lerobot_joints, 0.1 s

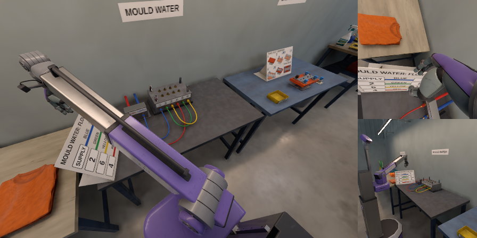R joints -21 110 267 4 -100 -10, 704 278 358, -39 -20 -90, 76 48 -44, 40, tips 15 20 122, 23 75 123, 7 75 123, -8 31 78, -18 32 70. Torso joints 710. Base. Camera 19 125 808, 53 -40 -75, -60 -80 0
{"j1.pos": -21.0, "j2.pos": 110.1, "j3.pos": 266.7, "j4.pos": 4.1, "j5.pos": -99.7, "j6.pos": -9.5, "grip.pos": 43, "thumb_x.pos": 15.3, "thumb_y.pos": 20.1, "thumb_z.pos": 121.7, "index_x.pos": 23.5, "index_y.pos": 74.6, "index_z.pos": 122.9, "middle_x.pos": 6.6, "middle_y.pos": 75.2, "middle_z.pos": 122.6, "ring_x.pos": -8.4, "ring_y.pos": 31.0, "ring_z.pos": 77.8, "little_x.pos": -18.5, "little_y.pos": 32.4, "little_z.pos": 70.4, "t1.pos": 710.2, "forward.pos": 0.0, "left.pos": 0.0, "turn_left.pos": 0.0}

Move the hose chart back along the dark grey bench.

{"j1.pos": -23.1, "j2.pos": 108.6, "j3.pos": 286.9, "j4.pos": 5.6, "j5.pos": -100.8, "j6.pos": -21.5, "grip.pos": 43, "thumb_x.pos": 15.4, "thumb_y.pos": 20.0, "thumb_z.pos": 121.7, "index_x.pos": 23.4, "index_y.pos": 74.7, "index_z.pos": 122.9, "middle_x.pos": 6.6, "middle_y.pos": 75.6, "middle_z.pos": 122.6, "ring_x.pos": -8.9, "ring_y.pos": 31.5, "ring_z.pos": 77.0, "little_x.pos": -17.8, "little_y.pos": 32.4, "little_z.pos": 70.9, "t1.pos": 710.2, "forward.pos": 0.0, "left.pos": 0.3, "turn_left.pos": 0.0}
